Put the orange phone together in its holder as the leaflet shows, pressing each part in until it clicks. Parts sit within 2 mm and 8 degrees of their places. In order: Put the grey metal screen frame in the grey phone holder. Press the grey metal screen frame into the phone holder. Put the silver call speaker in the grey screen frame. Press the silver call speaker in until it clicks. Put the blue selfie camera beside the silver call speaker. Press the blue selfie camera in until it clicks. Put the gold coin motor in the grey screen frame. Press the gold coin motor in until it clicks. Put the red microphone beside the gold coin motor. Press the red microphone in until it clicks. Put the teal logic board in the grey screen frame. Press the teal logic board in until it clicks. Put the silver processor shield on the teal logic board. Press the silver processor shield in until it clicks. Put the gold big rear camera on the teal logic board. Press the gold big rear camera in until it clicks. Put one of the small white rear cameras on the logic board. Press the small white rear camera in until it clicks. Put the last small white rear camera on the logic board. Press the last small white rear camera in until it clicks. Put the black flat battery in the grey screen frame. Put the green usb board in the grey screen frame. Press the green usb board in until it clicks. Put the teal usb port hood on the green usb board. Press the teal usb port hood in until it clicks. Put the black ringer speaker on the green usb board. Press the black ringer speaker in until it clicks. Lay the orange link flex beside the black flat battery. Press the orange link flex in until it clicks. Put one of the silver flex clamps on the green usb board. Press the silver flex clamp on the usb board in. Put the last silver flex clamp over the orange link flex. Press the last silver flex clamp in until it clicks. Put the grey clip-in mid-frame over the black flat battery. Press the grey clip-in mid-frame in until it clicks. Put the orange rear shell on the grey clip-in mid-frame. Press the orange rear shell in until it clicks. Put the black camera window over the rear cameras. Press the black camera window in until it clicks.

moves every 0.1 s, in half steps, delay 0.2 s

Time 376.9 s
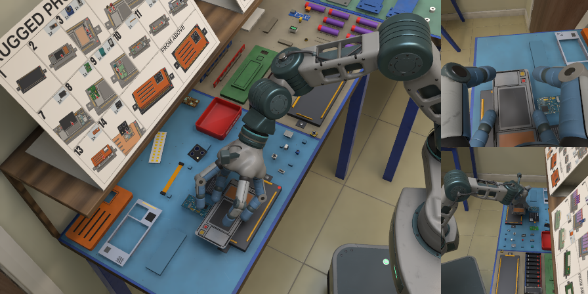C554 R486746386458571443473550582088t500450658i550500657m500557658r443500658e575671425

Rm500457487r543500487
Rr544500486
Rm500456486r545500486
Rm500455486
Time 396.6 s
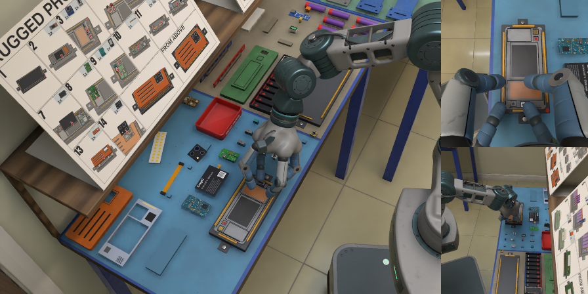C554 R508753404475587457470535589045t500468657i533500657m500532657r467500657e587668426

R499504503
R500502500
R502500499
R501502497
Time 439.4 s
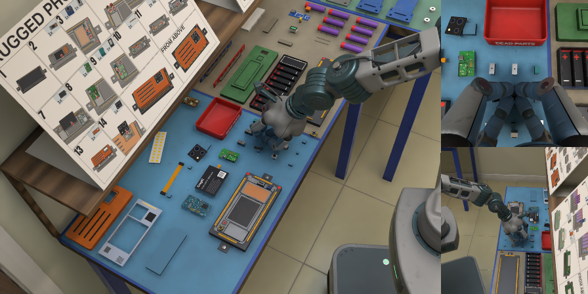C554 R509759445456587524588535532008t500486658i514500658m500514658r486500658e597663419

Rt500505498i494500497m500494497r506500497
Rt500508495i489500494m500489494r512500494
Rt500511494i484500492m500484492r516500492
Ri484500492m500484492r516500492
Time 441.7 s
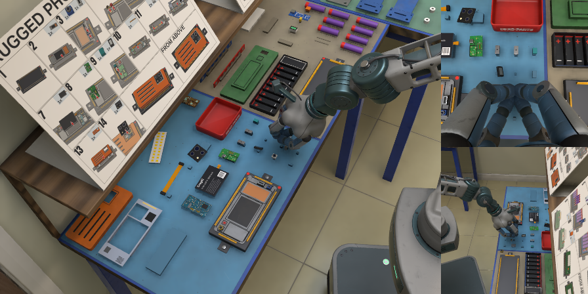C554 R519752438456587524588535532001t500491659i510500659m500510659r489500659e609660416

R439490408
R435494397500502500500
R433498398
R433500398500502500500
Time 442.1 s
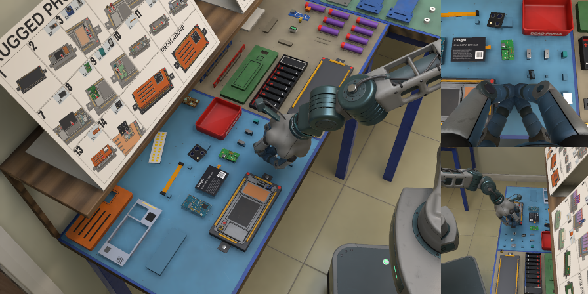C554 R508750421457587524588535532001t500491659i510500659m500510659r489500659e601661413

R433502398
R433508398501502502500
R437514403
R452518423e440534451
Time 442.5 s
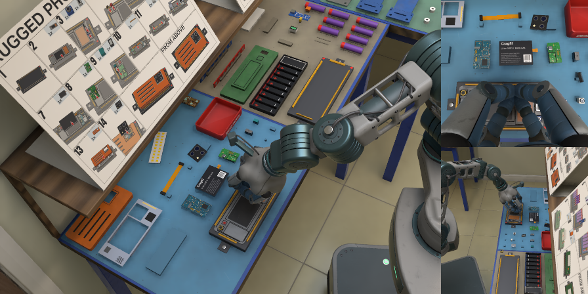C554 R493750399457587525589535530001t500491659i510500659m500510659r489500659e584665405

R467518449
R485510476
hold
hold
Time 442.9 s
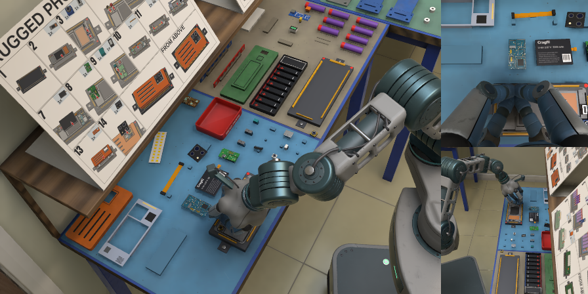C554 R484754384457587525589535530001t500491659i510500659m500510659r489500659e570671396

R501500502500500500500
R500500500
hold
R500500500
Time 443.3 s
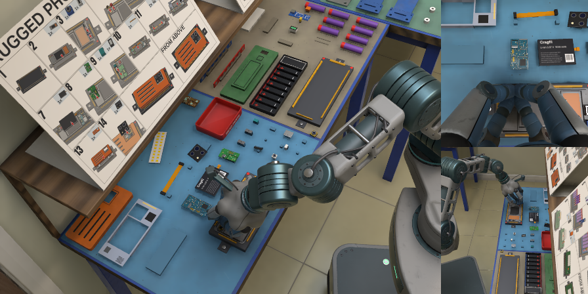C554 R483754384457587525589535530001t500491659i510500659m500510659r489500659e570672395

R500506500
R497510499
R499510498
R500508500
hold
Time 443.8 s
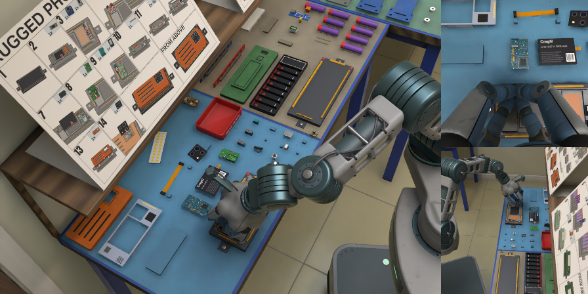C554 R483755384457587526589535530001t500491659i510500659m500510659r489500659e569672395

R500504500
R498504501
R499504503
R501504502
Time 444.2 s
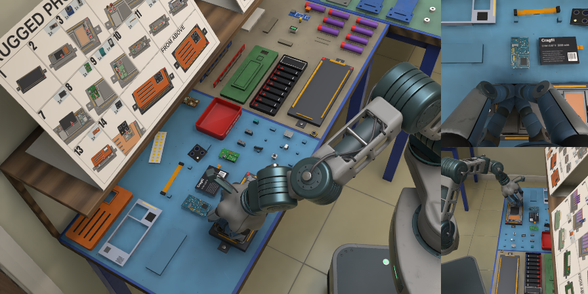C554 R483756384457587525589535530001t500491659i510500659m500510659r489500659e569673395

R500504500
hold
R498504501
R498506501
hold
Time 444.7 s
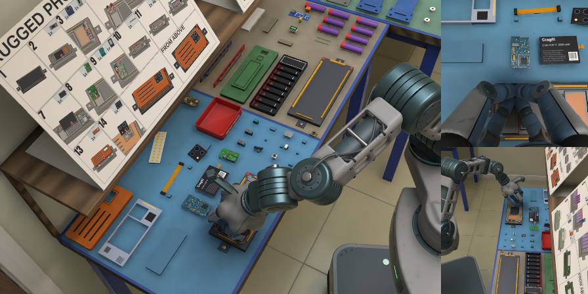C554 R483756384457587525589535530001t500491659i510500659m500510659r489500659e569673395

R500502500t500507496i489500494m500489494r511500494
R500498500t500500498i498500497m500498497r503500497
R500492500t500496499i503500499m500503499r497500499
R500486500i503500499m500503499
R500482500t500485500i514500499m500514499r486500499
R500480500t500486500i514500500m500514500r486500500
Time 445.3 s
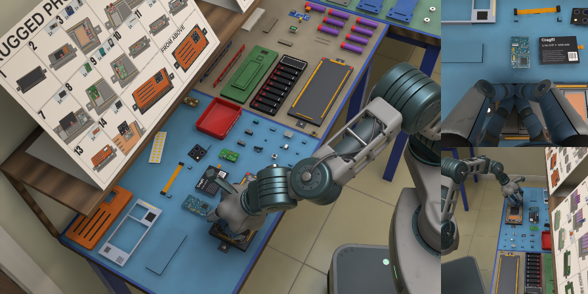C554 R483756384457587525589535530005t500488658i512500658m500512658r488500658e569672395

R500484500
R500490500r495500500
R498496501i502500500m500502500
hold
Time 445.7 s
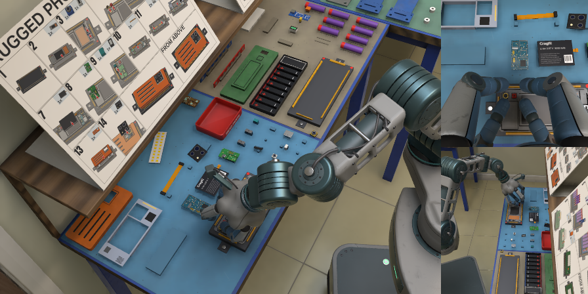C554 R483752384457587525589535530032t500474658i525500658m500525658r475500658e570671395

R500500500
hold
R502500504
R500502520
R497504534
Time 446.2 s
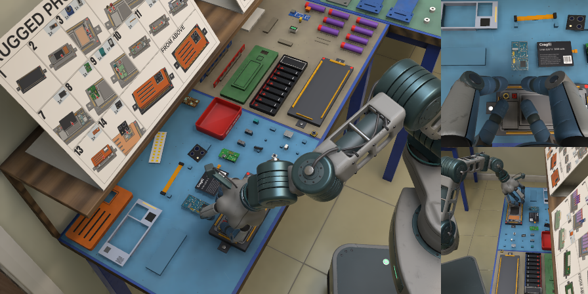C554 R483751384457587525589535530035t500473658i527500658m500527658r473500658e570671395

R498508527
R499512509
R500510500
R500508500
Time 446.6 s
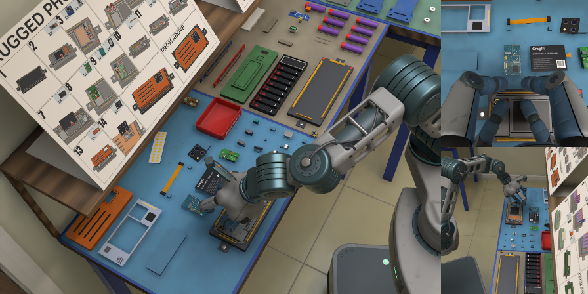C554 R483752389457587525589535530035t500473658i527500658m500527658r473500658e571671397

R503506501
hold
R499500498
R498500496
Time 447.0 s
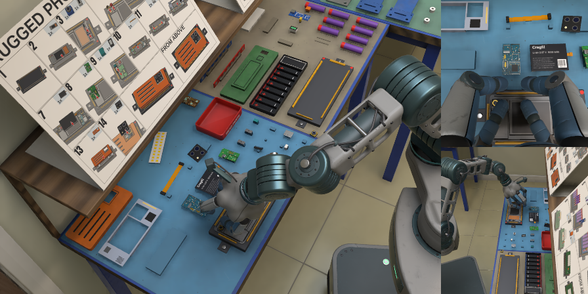C554 R483754389457587526589535530035t500473658i527500658m500527658r473500658e570671397

R497502499
R499502503
R501502502r499500500
R503504501
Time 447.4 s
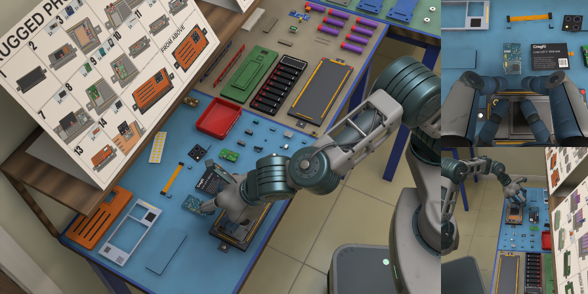C554 R483755389457587525589535530035t500473658i527500658m500527658r474500657e570671397

R502506499
R502506499r498500501
Rr497500501
Rr496500502
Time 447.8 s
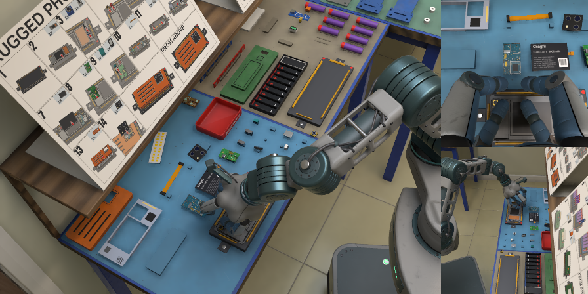C554 R483755389457587525589535530035t500473658i527500658m500527658r475500657e570671397

R502502504r495500502
R502498506r494500502
R504494505r494500502
R506492500
R503490497
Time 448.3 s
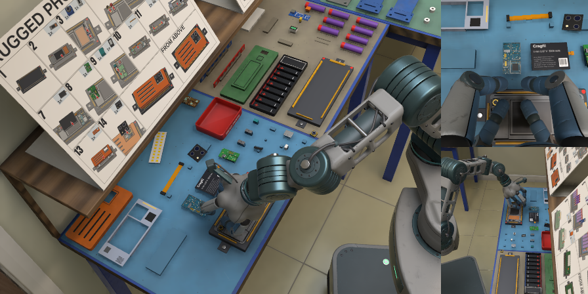C554 R483755389457587525589535530035t500473658i527500658m500527658r474500657e571671397

R498486496r501500500
R488478488
R479472476r503500499
R483482481
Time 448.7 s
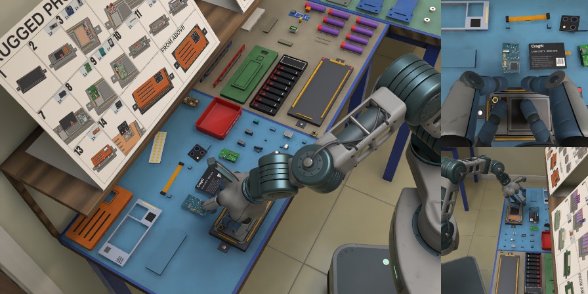C554 R484753389457587525589535530035t500473658i527500658m500527658r470500658e571670398

hold
R500498500
hold
R496498502t500494500i505500500m500506500r495500500
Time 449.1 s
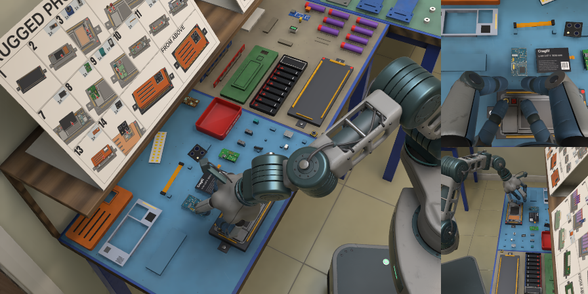C554 R481749386457587525589535530035t500473658i527500658m500527658r473500657e569671396

R480492515499500498500t500493500i507500500m500507500r493500500
R460490530497500497500r494500500e476512510
R438500548495498493500e455522517
R425510560494498492500
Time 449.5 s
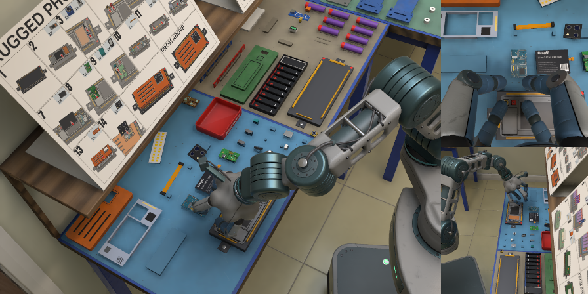C554 R479748387458587525589535530043t500468658i531500658m500531658r469500657e568671396

R435520551495498493500
R458520533496498495500
R480510515
R493504505
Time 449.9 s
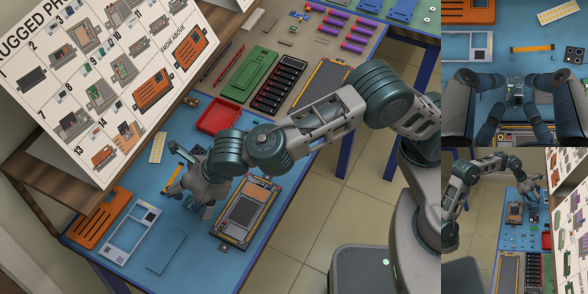C554 R466750397463590522591530530048t500466658i534500658m500534658r466500657e556676400

hold
hold
R500510500
R501522497
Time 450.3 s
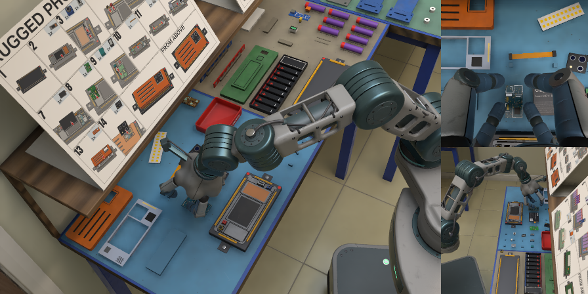C554 R463751399463591520591530530049t500466658i534500658m500534658r466500657e554677401

R501526497
R500522500
R501518502
R500514500
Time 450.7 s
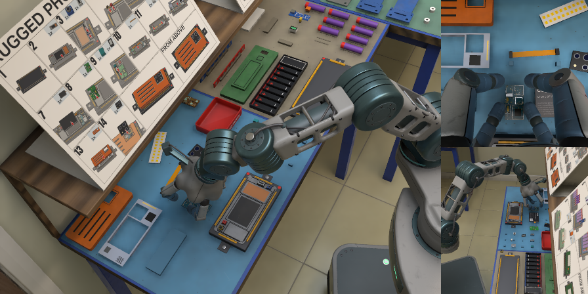C554 R463755399463591520591530530049t500466658i534500658m500534658r466500657e554678401

R500508500
R500506500t500507500i493500500m500493500r506500500
Rt500502499i497500499m500497499r502500499
R500500500503500501500t500505498i492500497m500492497r507500498
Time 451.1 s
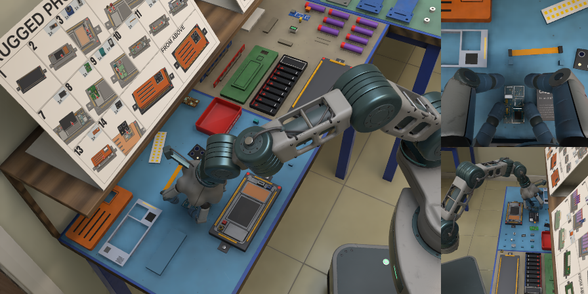C554 R463758399463591520591530530049t500466658i534500658m500534658r466500657e553679401

Rt500505500i495500500m500494500r505500500
R499500498500500500500t500503501i497500501m500501501r500500501
Rt500503501i498500501r498500500
R500500500t500501500i501500500m500498499r502500499
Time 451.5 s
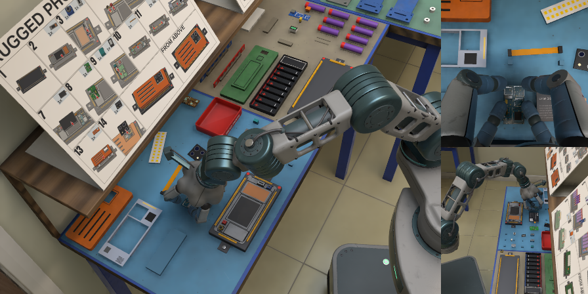C554 R463759399463590521590530530037t500472657i527500656m500529657r470500657e553679401

Rt500503499i495500498m500492498r507500498
Rt500506497i491500496m500487495r512500496
Rt500501500i499500500m500498499r501500500
Rt500502500i498500500m500494498r505500498
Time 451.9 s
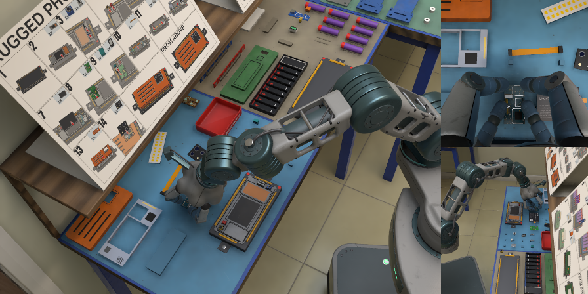C554 R463758399463590521591530530034t500475657i525500657m500528657r471500657e553679401

Rt500503499i495500498m500490496r510500496
Rt500506497i492500496m500488495r512500495
Rt500504498i494500497
R500498500
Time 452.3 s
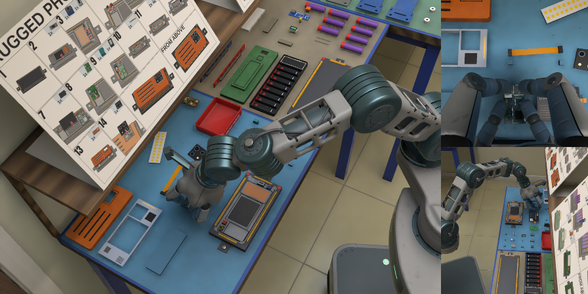C554 R463759399463590521591530530028t500479656i520500655m500526657r471500657e553679401

R500494500
R500486500
R500476500
R500472500
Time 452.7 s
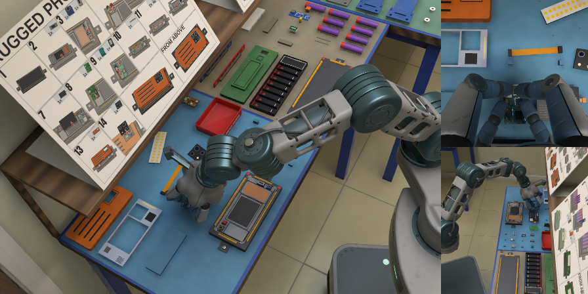C554 R463758399463590521591530530024t500483654i515500653m500526657r471500657e553679401

R500474500
R500480500
R500490500
hold
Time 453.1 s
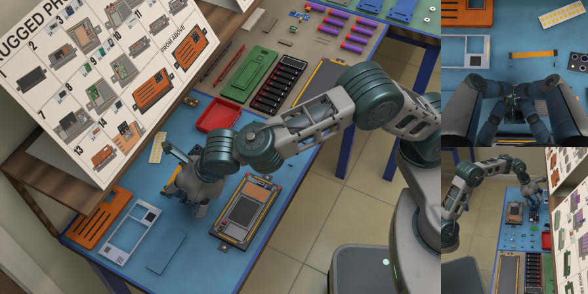C554 R463753399463590521590530530024t500483654i514500653m500526657r471500657e554677401

R500500500
hold
R504498500
R526494504500502500500
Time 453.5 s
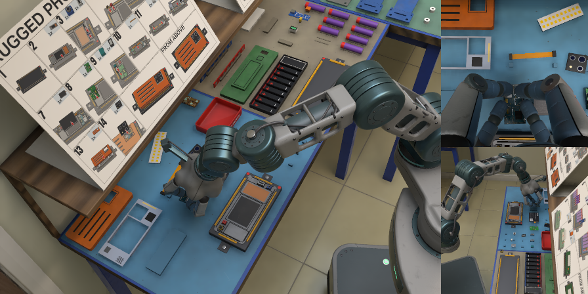C554 R463751399463590521591530530024t500483654i514500653m500526657r471500657e554677401

R552488510500504500500
R582486515500504500500
R604492519499504498500
R611502520499506498500e597470518
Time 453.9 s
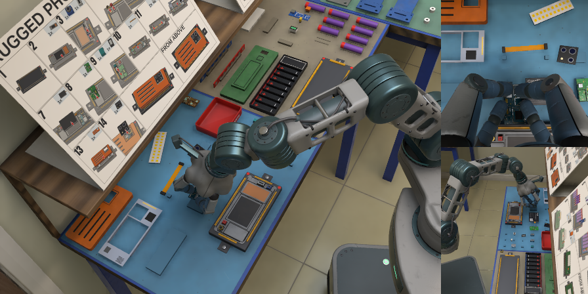C554 R471750401463590522591530528024t500483654i514500652m500526657r471500657e559674402

R608512519499506498500e592476513
R584520514
R554522510499502498500
R526516504
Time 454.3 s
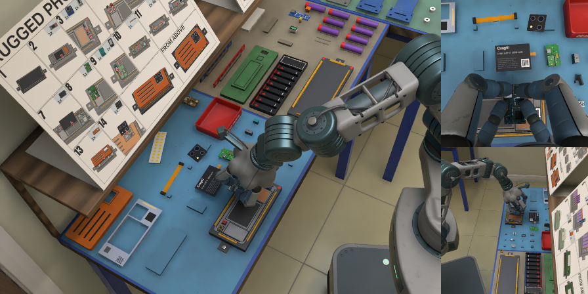C554 R494751405464590523592531525024t500483654i514500652m500526657r471500657e580667406

hold
hold
hold
hold
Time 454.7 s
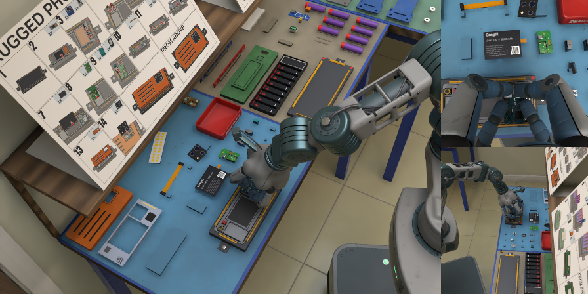C554 R499753406464591523592530524024t500483654i514500652m500526657r471500657e585666406

hold
R501502502
R501504502
R498506501
R498508501
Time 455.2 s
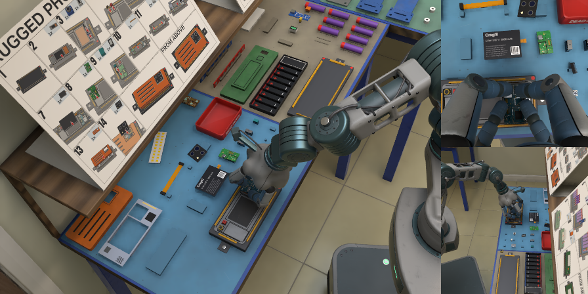C554 R499754406465591523592530524024t500483654i514500652m500526657r471500657e585666406

R500506500
hold
Rt500495501i505500502m500494497r507500497
Rt500487503i514500504m500503500r499500499
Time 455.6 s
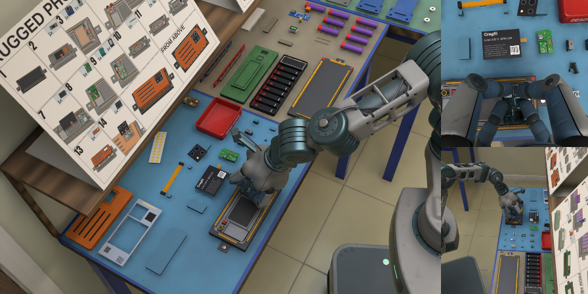C554 R499755406465591523592530524024t500483654i514500652m500526657r471500657e585666406

Rt500483503i520500505m500509501r494500500
Rt500487502i517500503m500511501r493500501
Rm500510501r494500501
R500502500
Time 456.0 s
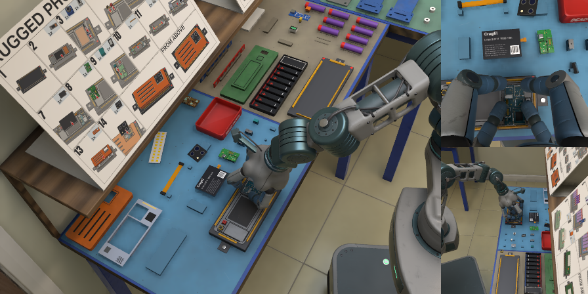C554 R499755406465591523592530524043t500468657i529500657m500530657r468500657e585666406

Rr499500500
Rm500507501
Rm500507502
Rm500508502
R502500499
Rm500509502
R501500502
Rm500508502
Rm500508503
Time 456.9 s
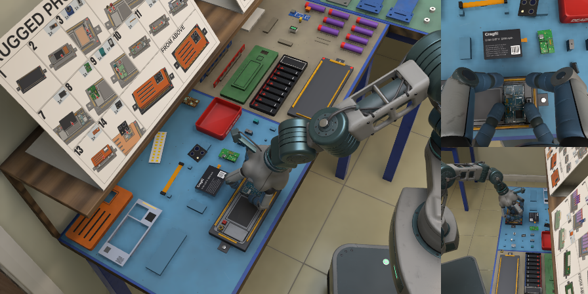C554 R499755406464591523592530524051t500464657i536500657m500535657r464500657e585666406

Rm500508503
hold
R501498502m500509502
R501494502t500494500i506500500m500515502r494500500
R501488502t500490500i509500500m500520501r490500500
R499482503m500511499
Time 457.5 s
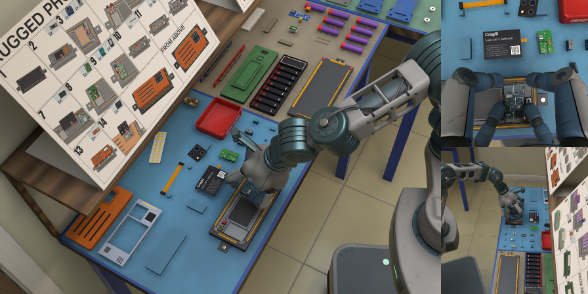C554 R499754406465591523592530524054t500464657i536500657m500538658r464500657e585666406

R502486514i505500500m500500499r495500500
R505494528m500494499
R509498535
R508500534
